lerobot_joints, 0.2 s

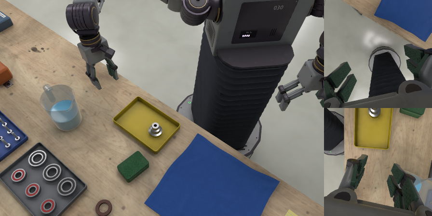R joints 63 132 -59 117 118 -84 -44, 282 -615 181, 15 10 -98, 55 -84 0, 58. L joints 101 17 -74 89 -79 109 -105, 507 -26 256, 0 0 -100, 0 -100 0, 112. Torso joints 304. Camera 931 -481 879, -58 6 -81, 10 99 0
{"right_j1.pos": 63.2, "right_j2.pos": 132.0, "right_j3.pos": -58.6, "right_j4.pos": 116.8, "right_j5.pos": 117.7, "right_j6.pos": -83.7, "right_j7.pos": -43.5, "right_grip.pos": 52, "left_j1.pos": 101.4, "left_j2.pos": 17.4, "left_j3.pos": -74.5, "left_j4.pos": 89.2, "left_j5.pos": -78.9, "left_j6.pos": 108.7, "left_j7.pos": -104.8, "left_grip.pos": 100, "t1.pos": 303.7}

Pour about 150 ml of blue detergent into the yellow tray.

{"right_j1.pos": 66.4, "right_j2.pos": 134.2, "right_j3.pos": -62.0, "right_j4.pos": 112.0, "right_j5.pos": 119.8, "right_j6.pos": -85.1, "right_j7.pos": -52.4, "right_grip.pos": 52, "left_j1.pos": 101.4, "left_j2.pos": 17.4, "left_j3.pos": -74.5, "left_j4.pos": 89.2, "left_j5.pos": -78.9, "left_j6.pos": 108.7, "left_j7.pos": -104.9, "left_grip.pos": 100, "t1.pos": 303.7}
